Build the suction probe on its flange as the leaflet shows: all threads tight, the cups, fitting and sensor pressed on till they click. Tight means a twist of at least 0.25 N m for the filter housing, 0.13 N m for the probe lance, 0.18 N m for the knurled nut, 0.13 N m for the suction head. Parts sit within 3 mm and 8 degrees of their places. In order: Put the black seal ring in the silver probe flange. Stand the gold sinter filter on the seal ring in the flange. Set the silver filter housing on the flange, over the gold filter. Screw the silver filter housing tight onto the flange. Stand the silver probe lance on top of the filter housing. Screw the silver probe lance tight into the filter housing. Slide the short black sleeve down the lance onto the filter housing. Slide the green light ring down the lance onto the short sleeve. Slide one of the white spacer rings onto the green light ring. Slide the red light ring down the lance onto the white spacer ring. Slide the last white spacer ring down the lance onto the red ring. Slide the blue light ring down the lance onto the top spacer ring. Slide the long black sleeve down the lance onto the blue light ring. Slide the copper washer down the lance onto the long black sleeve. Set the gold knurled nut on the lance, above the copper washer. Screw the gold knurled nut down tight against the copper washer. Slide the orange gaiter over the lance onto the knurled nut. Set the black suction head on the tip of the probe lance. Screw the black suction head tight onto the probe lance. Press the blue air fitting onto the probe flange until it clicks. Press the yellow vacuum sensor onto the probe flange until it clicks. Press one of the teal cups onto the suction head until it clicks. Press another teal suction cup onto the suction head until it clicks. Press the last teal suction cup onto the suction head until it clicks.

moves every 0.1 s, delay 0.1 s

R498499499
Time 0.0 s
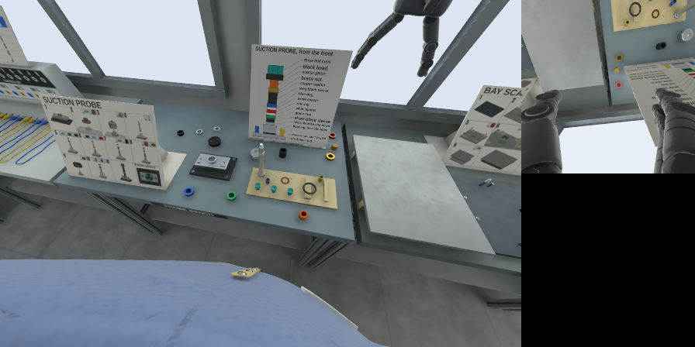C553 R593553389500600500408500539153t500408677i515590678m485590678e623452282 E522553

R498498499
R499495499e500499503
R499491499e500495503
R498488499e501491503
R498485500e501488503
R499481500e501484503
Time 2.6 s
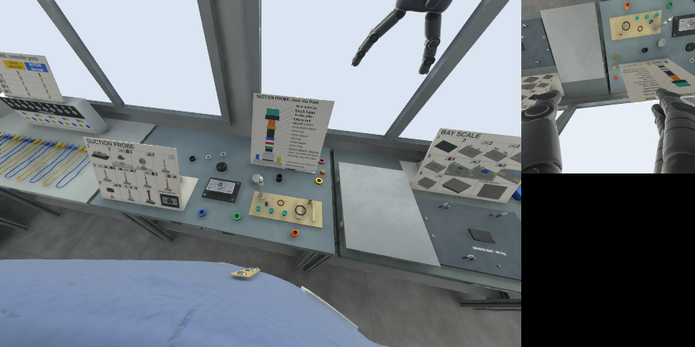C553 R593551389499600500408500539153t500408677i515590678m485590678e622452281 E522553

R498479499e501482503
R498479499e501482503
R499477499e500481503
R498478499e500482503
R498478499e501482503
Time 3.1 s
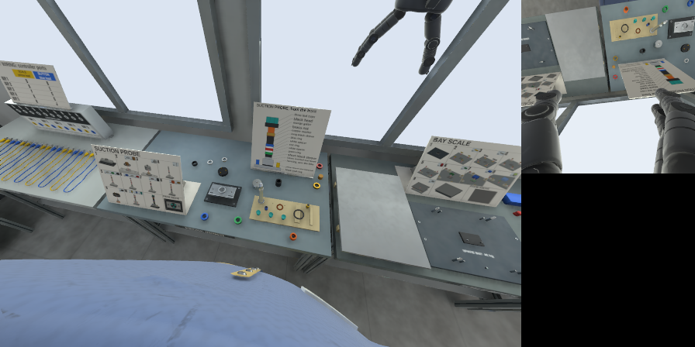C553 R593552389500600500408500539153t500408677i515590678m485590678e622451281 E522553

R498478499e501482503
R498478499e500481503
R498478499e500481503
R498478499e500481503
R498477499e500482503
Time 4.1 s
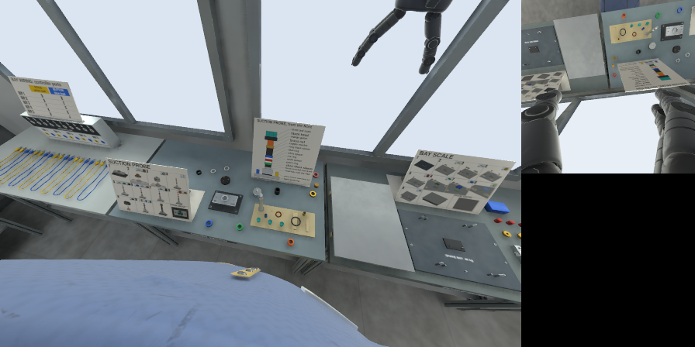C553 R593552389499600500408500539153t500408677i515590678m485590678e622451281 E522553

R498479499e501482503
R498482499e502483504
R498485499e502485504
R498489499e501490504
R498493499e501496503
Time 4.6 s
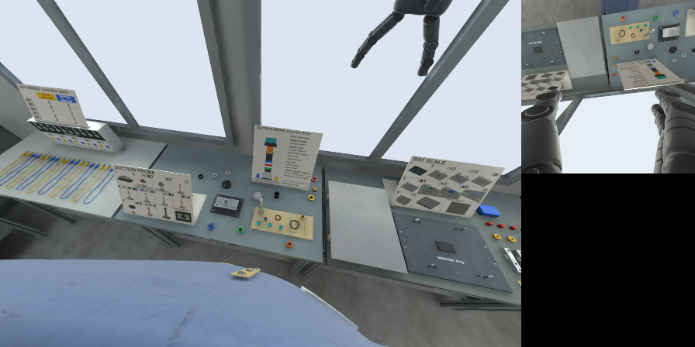C553 R593553389500600500408500539153t500408677i515590678m485590678e623452281 E522553

hold
hold
hold
B499503502
B497511507
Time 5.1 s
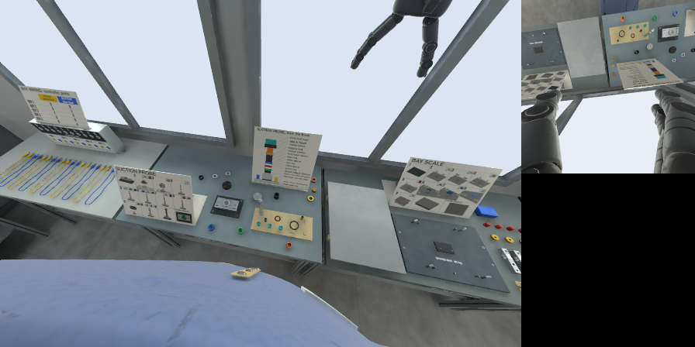C553 R593553389499600500408499539153t500408677i515590678m485590678e623452281 E522553

B495522514
B492533521
B489543528
B487552534
B485558538
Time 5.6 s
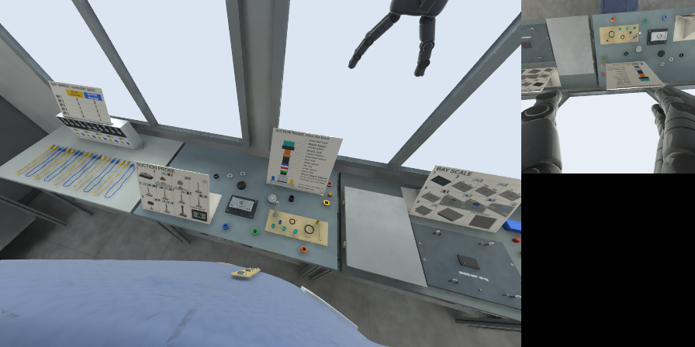C553 R591554389499600500408499539153t500408677i515590678m485590678e623452280 E522553

B483564541
B483566543
B483567544
B482566543
B483562540
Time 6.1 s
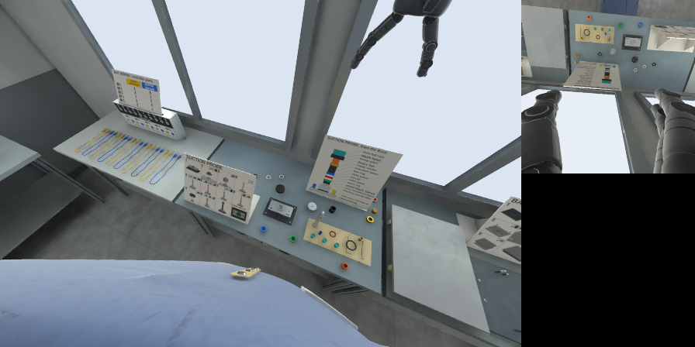C553 R593553389500600500408500539153t500408677i515590678m485590678e627452278 E522553

B486556537
B488548532
B490540526
B493529519
B496518512
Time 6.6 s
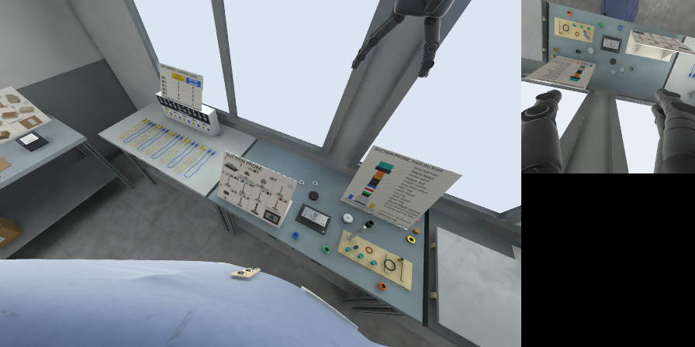C553 R594553389500600500408500539153t500408677i515590678m485590678e627452279 E522553

hold
hold
hold
hold
hold
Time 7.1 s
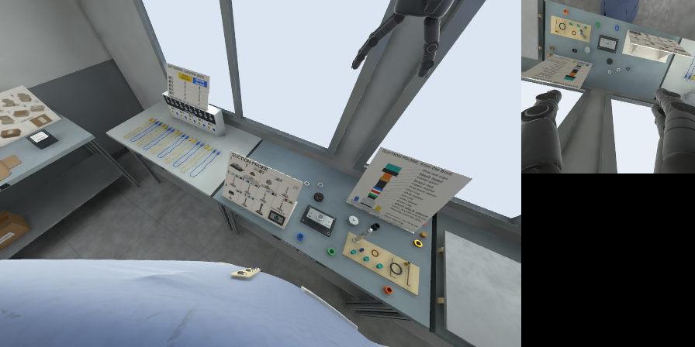C553 R594554389499600500408499539153t500408677i515590678m485590678e622452281 E522553

hold
hold
hold
hold
hold
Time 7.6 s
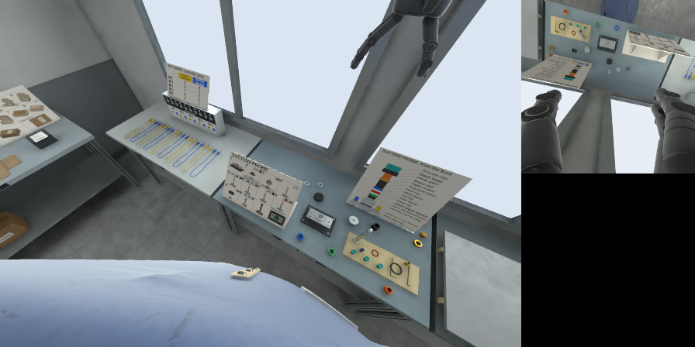C553 R593553389500600500408500539153t500408677i515590678m485590678e623452281 E522553

hold
E488498
E461494
E428489
E403486
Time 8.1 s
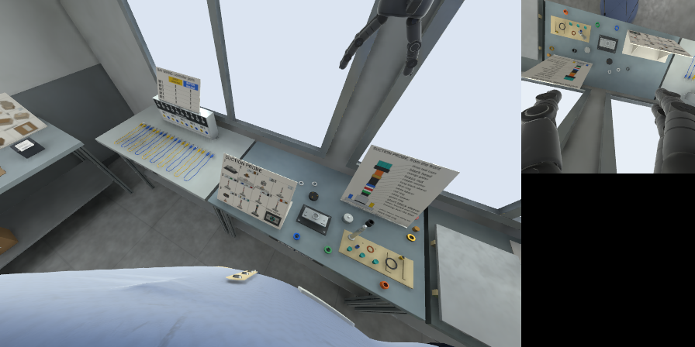C552 R580554396500600500405500532153t500408677i515590678m485590678e618452291 E518552

E397485
E413487
E444492
hold
hold
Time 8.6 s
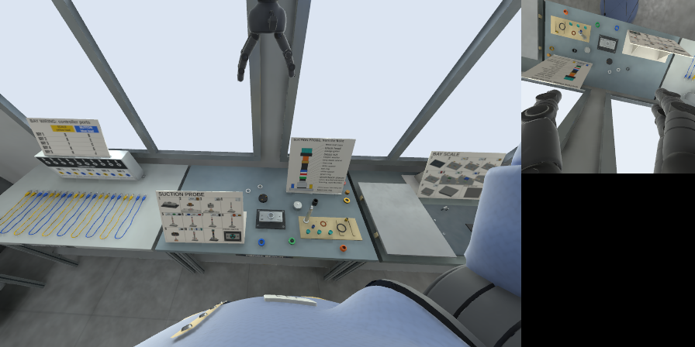C549 R500555414500600500401499488153t500408677i515590678m485590678e580454336 E492548

hold
hold
hold
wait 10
R504507495500498500500t500505500i500495500m500495500
R511516492500497500500t500512500i500488500m500488500
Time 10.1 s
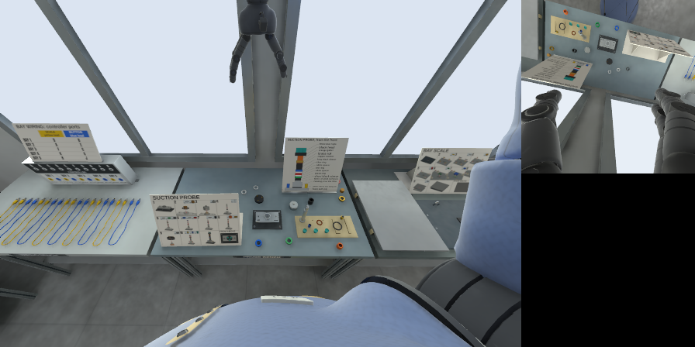C549 R496555414500600500401500486153t500408677i515590678m485590678e578454338 E491548

R518526489500495500500
R521532488500493500500t500510499i500489499m500489499
R524539486500491500500t500508499i500489499m500489499e528516505
R526542484500490500500t500507500i500489500m500489500e529516504
R527545482500489500500t500506500i500488500m500488500e536527510
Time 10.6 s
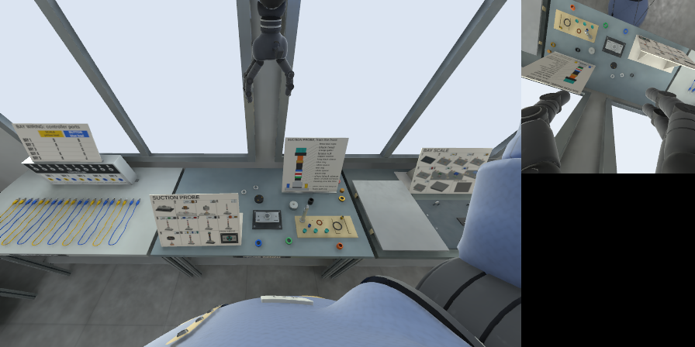C549 R507572409500600500404500474125t500425676i515572678m485572678e589459339 E491548

R526545482500489500500t500506500i500487500m500487500e539536514
R527545483500490500500t500507500i500488500m500488500e536533510
R528545483500490500500t500508500i500488500m500488500e533529506
R528544482500489500500t500509500i500488500m500488500e537537508
R528544482500489500500t500509500i500488496m500488496e536539507
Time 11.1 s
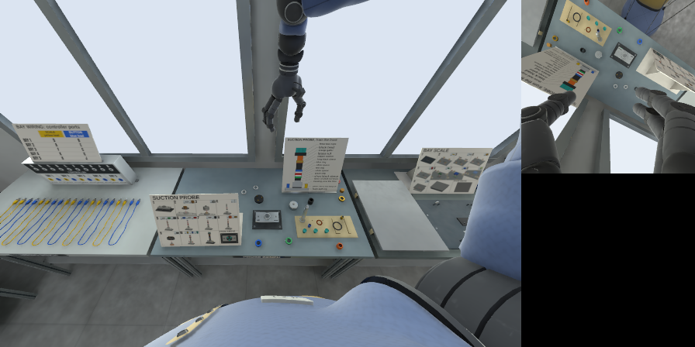C549 R522597400500600500411500455097t500435677i515554678m485554678e607474343 E491548

R528544482500490500500t500509500i500488491m500488491e532533503
R528544482500490500500t500510500i500487484m500487484e532536502
R528544481500489500500t500510500i500490486m500490486e535543502
R529545481500489500500t500511495i500496492m500496492
R528543481501490500500t500512489i500498496m500498496e533541497
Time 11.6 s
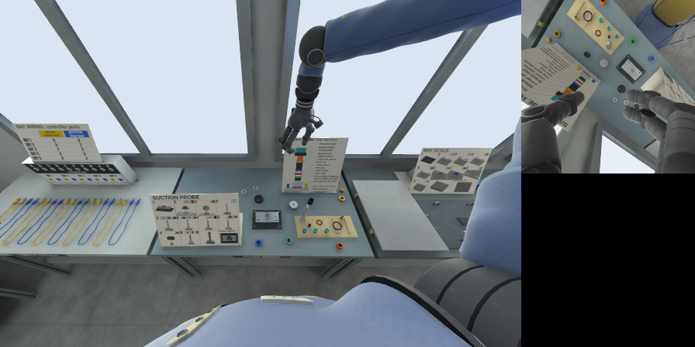C549 R538621391500600499421499438063t500449677i515535662m485535662e625493345 E491548

R529543480501490500500t500512485e534545495
R529543480500490500500t500510492
R529543480500489500500t500504501i500497499m500497499
R529543481500489500500t500499501i500501500m500501500
R529543481500490499500t500501495i500500501m500500501e524528489
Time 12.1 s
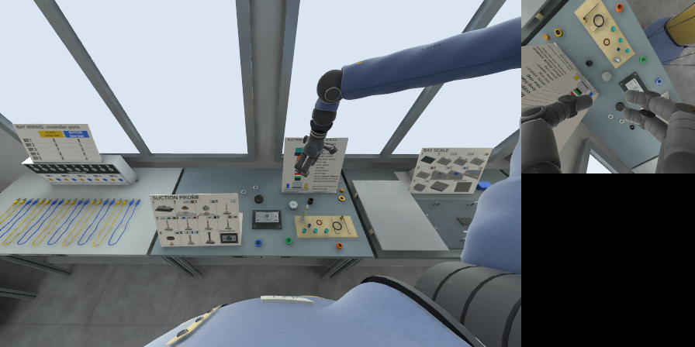C549 R553645382500600500435499424047t500464666i515533659m485533659e641512342 E491548

R529543480501490500500t500501496i500499500m500499500e522527487
R529542480501490500500t500500497i500501500m500501500e523525485
R530542480501490500500t500500498e524527483
R530542481500490500500e522528484
R530543480500489500500t500501498e523528482
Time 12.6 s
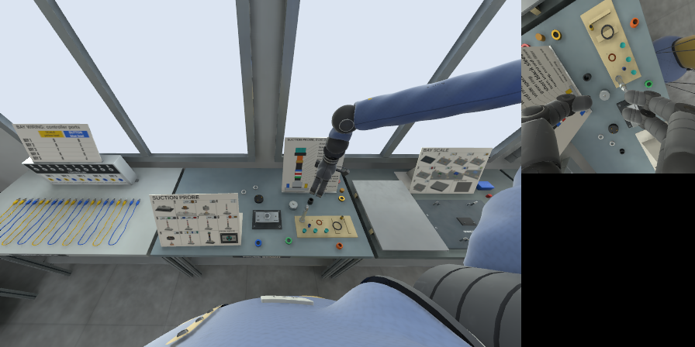C549 R569668372500600500450500413047t500464660i515534660m485534660e652525335 E491548

R530543481501489500500e522527481
R531543481501490500500e520526481
R530542482501490500500e519524481
R530543481501490500500e518524481
R530542482501490500500e516523482
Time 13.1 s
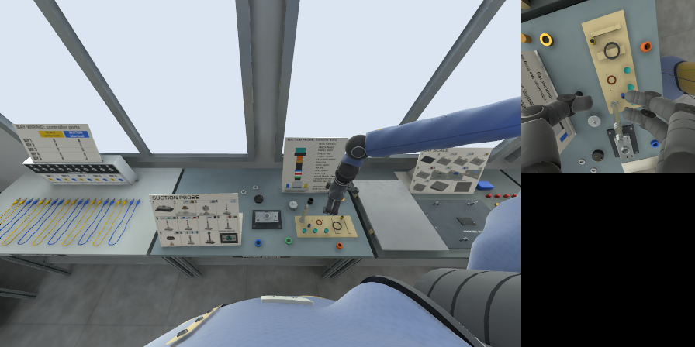C549 R585692363500600500468500405047t500465659i515534660m485534660e662539327 E491548

R530542483501490500500e515522482
R527541484501490500500
R524537486500491500500e513526482
R519530490501493501500
R514523492501496501500
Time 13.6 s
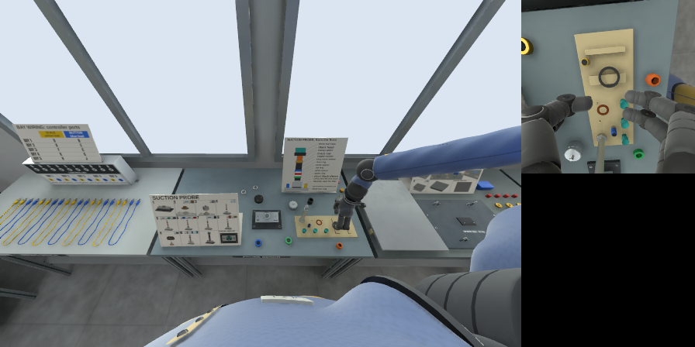C549 R600714355500600499485500401047t500465659i515534660m485534660e668550319 E491548

R509516494501498500500e511523482
R504508496e509521484
Re505512490
hold
hold
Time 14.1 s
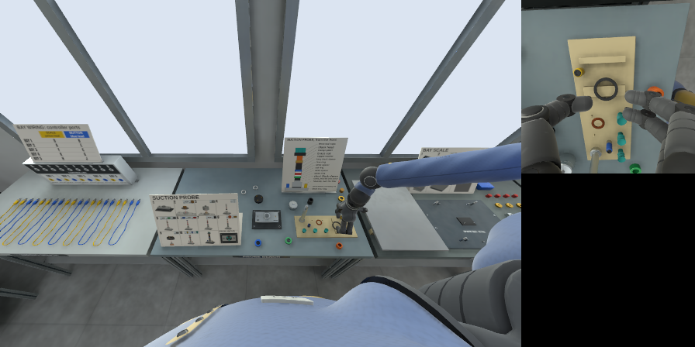C549 R603720353500600500488500401047t500465659i515534660m485534660e672559313 E491548

hold
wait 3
R498498499
R498497498
hold
hold
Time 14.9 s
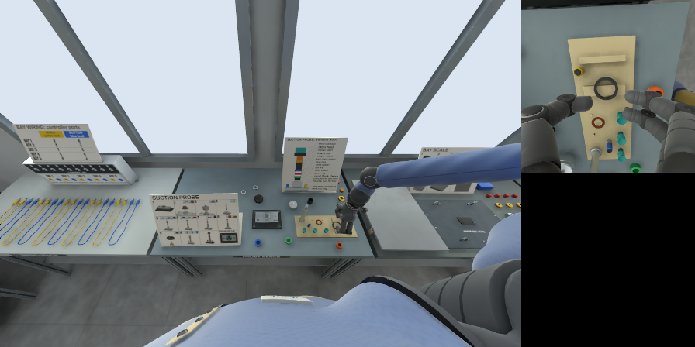C549 R603720353500600500488500401047t500465659i515534660m485534660e672559313 E491548

hold
R501506501e498507501
R503515502e498515500
R503520502e498521499
R502520501e500520497
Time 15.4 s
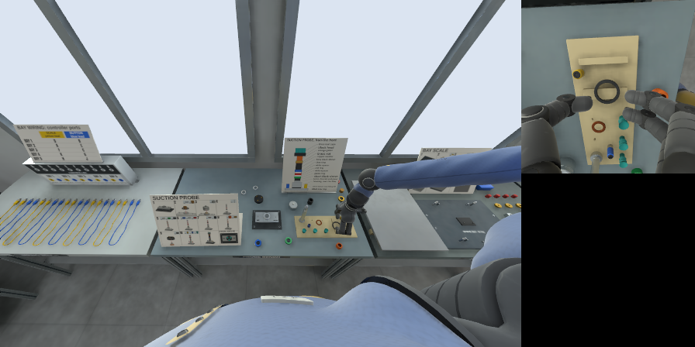C549 R604725354500600500488500401047t500465659i515534660m485534660e672562313 E491548

R501515500500500500500e500517497
R500509499e500512497
R499504499
hold
hold
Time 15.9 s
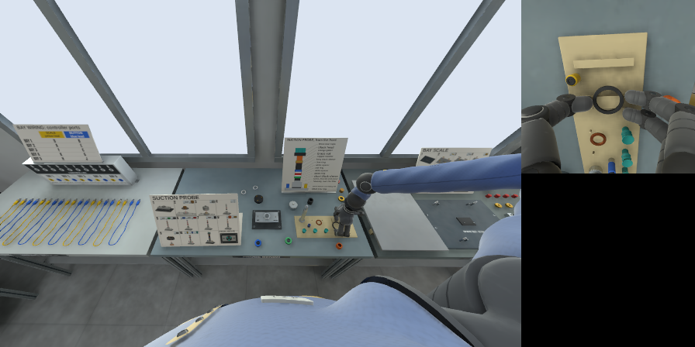C549 R605731354500600500488500401047t500465659i515534660m485534660e671569313 E491548

hold
R500499498
R499501499e501506497
R499502499e502507496
R499502499e502506496
R499498499e500500500
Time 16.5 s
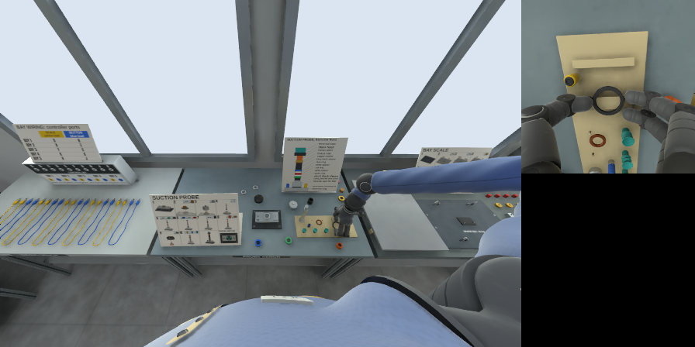C549 R605731354500600500488500401047t500465659i515534660m485534660e671570312 E491548

Re500498501
hold
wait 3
Ri500499501m500499501
Rt500503500i500495501m500496501
Ri500495500m500495500
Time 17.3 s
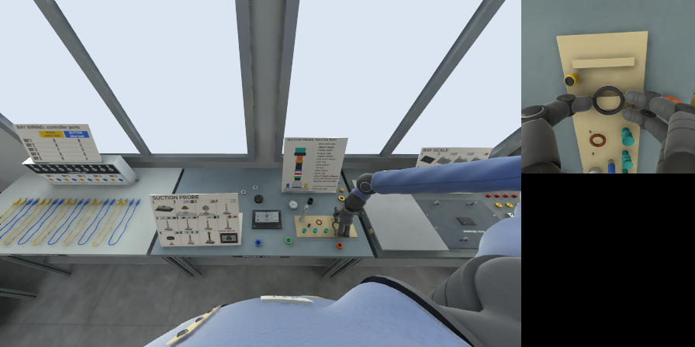C549 R605731354500600500488500401046t500465659i515534660m485534660e671570312 E491548

Rt500503500i500495500m500495500
Rt500506500i500495500m500495500
R499499499t500501500i500499500m500499500
Rt500503499i500498499m500498499
Rt500504498i500497498m500497498
Rt500505498i500496498m500496498
hold
R499494499
